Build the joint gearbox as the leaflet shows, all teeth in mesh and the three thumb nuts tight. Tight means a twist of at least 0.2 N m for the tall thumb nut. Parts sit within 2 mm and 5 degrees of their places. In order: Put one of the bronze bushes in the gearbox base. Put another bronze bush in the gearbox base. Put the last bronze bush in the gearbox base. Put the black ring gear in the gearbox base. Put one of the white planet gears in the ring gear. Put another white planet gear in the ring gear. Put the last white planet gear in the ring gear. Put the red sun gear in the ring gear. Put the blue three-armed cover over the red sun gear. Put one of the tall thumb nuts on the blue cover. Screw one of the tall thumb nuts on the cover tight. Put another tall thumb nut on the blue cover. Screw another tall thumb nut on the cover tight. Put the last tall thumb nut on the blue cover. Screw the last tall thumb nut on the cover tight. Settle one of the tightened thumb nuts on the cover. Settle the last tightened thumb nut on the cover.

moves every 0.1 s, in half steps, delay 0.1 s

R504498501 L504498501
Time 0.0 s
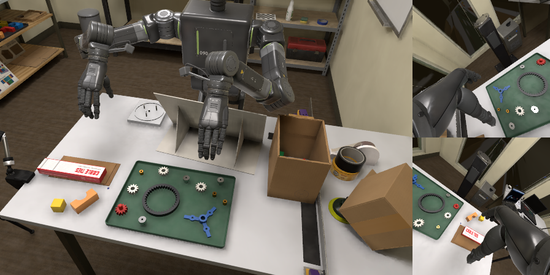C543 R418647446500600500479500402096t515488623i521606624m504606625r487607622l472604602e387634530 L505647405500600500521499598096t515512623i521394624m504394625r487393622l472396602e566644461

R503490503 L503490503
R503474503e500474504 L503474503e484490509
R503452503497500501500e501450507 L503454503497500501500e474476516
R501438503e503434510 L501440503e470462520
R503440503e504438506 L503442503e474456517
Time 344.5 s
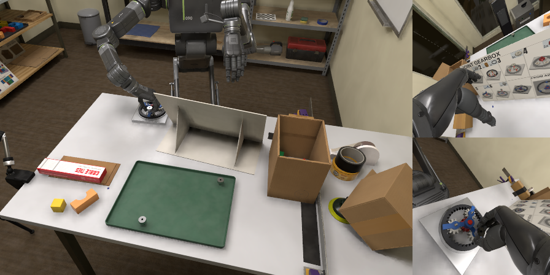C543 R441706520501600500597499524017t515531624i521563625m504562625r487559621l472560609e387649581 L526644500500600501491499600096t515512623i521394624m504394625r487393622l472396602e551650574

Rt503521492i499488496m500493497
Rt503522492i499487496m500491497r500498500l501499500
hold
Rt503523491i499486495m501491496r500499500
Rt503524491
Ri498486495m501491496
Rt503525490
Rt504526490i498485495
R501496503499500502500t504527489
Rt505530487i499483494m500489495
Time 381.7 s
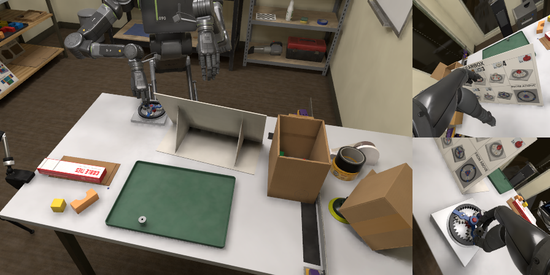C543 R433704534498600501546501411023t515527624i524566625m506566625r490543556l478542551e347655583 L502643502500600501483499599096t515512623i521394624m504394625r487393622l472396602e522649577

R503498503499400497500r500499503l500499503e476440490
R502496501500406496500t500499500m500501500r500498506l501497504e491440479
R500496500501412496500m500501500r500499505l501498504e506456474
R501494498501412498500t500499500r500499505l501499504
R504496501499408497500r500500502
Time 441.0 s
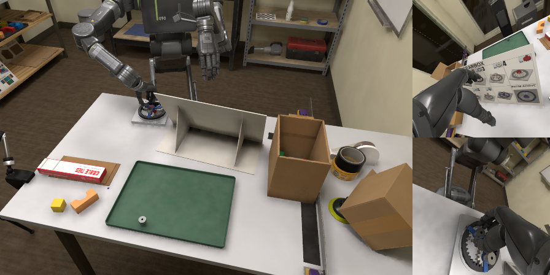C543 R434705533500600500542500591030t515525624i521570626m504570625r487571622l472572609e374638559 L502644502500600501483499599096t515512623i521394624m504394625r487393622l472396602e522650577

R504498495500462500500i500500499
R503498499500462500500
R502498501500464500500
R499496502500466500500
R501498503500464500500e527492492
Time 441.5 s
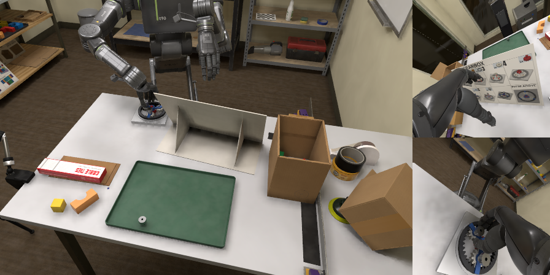C543 R435705532501600500513500599031t515524624i521570625m504570625r487571622l472572609e382638557 L502644502500600501483499599096t515512623i521394624m504394625r487393622l472396602e522650577

R501498503500464500500e527490492
R502498501498468499500
R500496500500480500500
hold
R501498503499500502500
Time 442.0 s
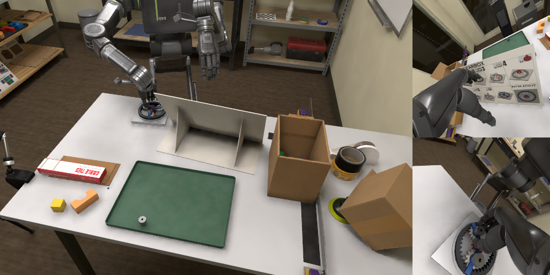C543 R435705532501600500489500599031t515524624i521570625m504570625r487571622l472572609e386637555 L502644502500600501483499599096t515512623i521394624m504394625r487393622l472396602e522650577

hold
hold
R499498504500500500500m500499500r500498500l500499500
R498498506t500504500i500496500m500495500r500494500l500495500
Rl500495500
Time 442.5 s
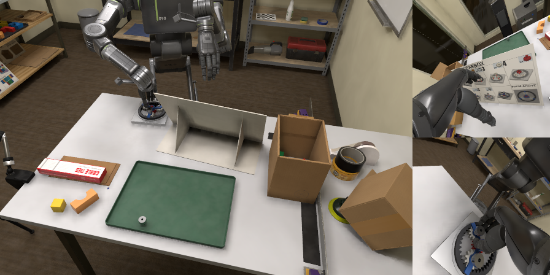C543 R435705532501600500490500599030t515524624i521570625m504569625r487569622l472571609e385637556 L502644502500600501483499599096t515512623i521394624m504394625r487393622l472396602e522650577

Rt500504500i500496500m500495500r500494500l500495500
Rt500504500i500496500m500495500r500494500l500495500
Rt500504500i500496500m500495500r500494500l500495500
Rt500504500i500501500m500500499r500494500l500495500
Rt501505499i500498500m500497499r500498500
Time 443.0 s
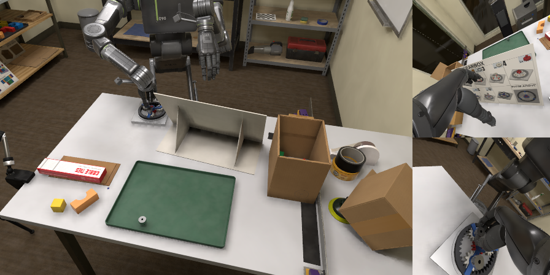C543 R435705532501600500490500599019t515530624i521565625m504563626r487559622l472563609e385637556 L502644502500600501483499599096t515512623i521394624m504394625r487393622l472396602e522650577

Rt502517494i499491497m500494497
Rt503528488i499483494m500490496
R501498503t503530487i499482494m501489496
Rm501488496r500499500l500499500
hold
R501498503500502500500t504529487
R501498503500506500500
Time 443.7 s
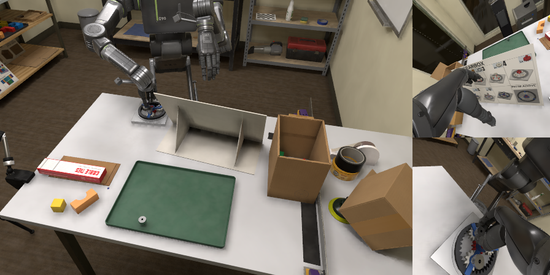C543 R435705532501600500490500599015t515533624i521563625m504563626r487557622l472559609e385637556 L502644502500600501483499599096t515512623i521394624m504394625r487393622l472396602e522650577

R501498503500514500500
R501498503500526500500
R501498503498534499500
R501498503498538499500
R503498503500538500500
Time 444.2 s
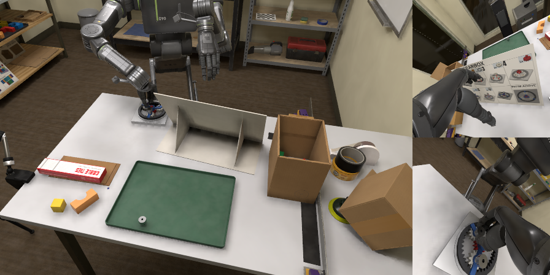C543 R434705532501600500510500600015t512533623i522563625m503563626r487557622l472559609e381638557 L502644502500600501483499599096t515512623i521394624m504394625r487393622l472396602e522650577

R503498503500538500500t508529487i498483493m501488494
R503498503500530500500
hold
hold
hold
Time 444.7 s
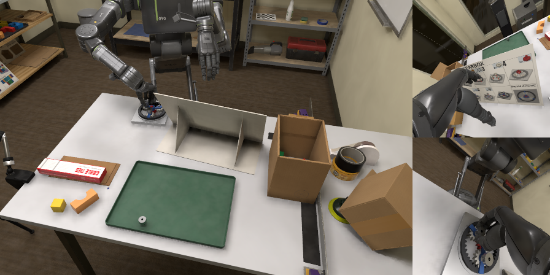C543 R434705532500600500529500596015t513533623i522563625m504563625r487557622l472559609e377639558 L502644502500600501483499599096t515512623i521394624m504394625r487393622l472396602e522650577

R504496501498508499500e496494500
R504496501498514499500e490494503
R504496501500514500500
hold
Rt509529487
R506496502498500499500
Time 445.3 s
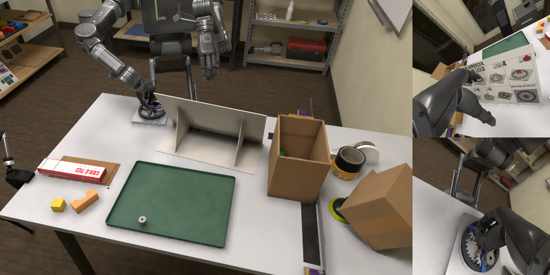C543 R434705532500600500536499593015t512533623i522562625m504563625r487557622l472559609e376638559 L502644502500600501483499599096t515512623i521394624m504394625r487393622l472396602e522650577

hold
hold
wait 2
R504498501500502500500t510529487
hold
hold
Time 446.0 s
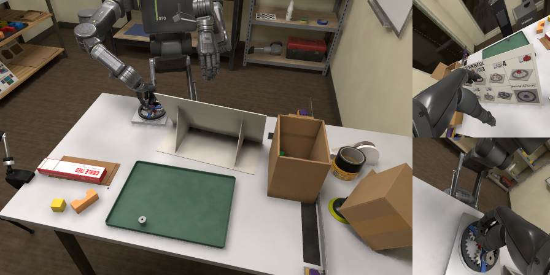C543 R434705532500600500536500593015t514533623i522562625m504563625r487557622l472559609e375638559 L502644502500600501483499599096t515512623i521394624m504394625r487393622l472396602e522650577

R504498501498502499500
hold
hold
R504496501500504500500
hold
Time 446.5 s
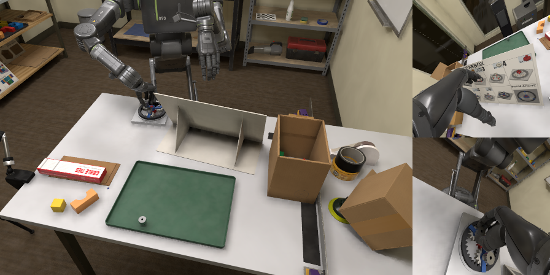C543 R434705532501600500537500593015t515533624i522563625m504563625r487557622l472559609e375638559 L502644502500600501483499599096t515512623i521394624m504394625r487393622l472396602e522650577

hold
hold
R504496501498504499500
R503496503498506499500
hold
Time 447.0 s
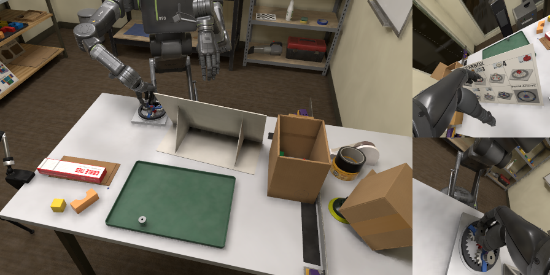C543 R434705532501600500540500592015t515533624i522562625m504563625r487557622l472559609e374639559 L502644502500600501483499599096t515512623i521394624m504394625r487393622l472396602e522649577

R504496501500504500500
hold
hold
R504496501500504500500
R503496503500506500500
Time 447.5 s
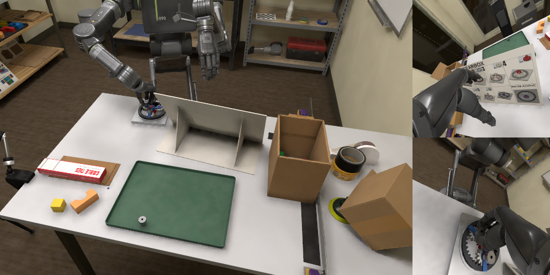C543 R434705532501600500542500591015t515533624i522562625m504563625r487557622l472559609e374639559 L502644502500600501483499599096t515512623i521394624m504394625r487393622l472396602e522650577

hold
hold
hold
R503496503498504499500
R503496503498506499500
hold
